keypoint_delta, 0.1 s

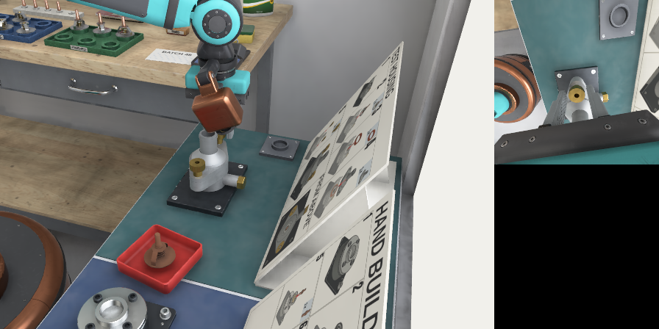R -44 470 786, 0 100 0, 98 0 -19, 36. Camera 569, 1 57 82, 100 -3 0

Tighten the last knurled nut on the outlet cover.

R499500501507499463497499535
